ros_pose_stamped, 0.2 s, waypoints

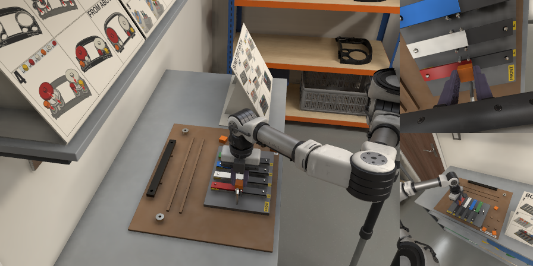R 642 134 69, 0 0 -100, -100 0 0, 24. Base. Camera 573 1006 915, 17 -78 -60, -98 -20 -2
pose: {position: {x: 0.6418, y: 0.1336, z: 0.0690}, orientation: {x: -0.706, y: 0.708, z: 0.001, w: 0.001}}
gripper: {position: 0.0240}
base: {forward: 0.0000, left: 0.0000, turn_left: 0.000}

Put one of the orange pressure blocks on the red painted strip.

pose: {position: {x: 0.6417, y: 0.1308, z: 0.0659}, orientation: {x: -0.706, y: 0.708, z: 0.001, w: 0.001}}
gripper: {position: 0.0150}
base: {forward: 0.0000, left: -0.0001, turn_left: 0.000}
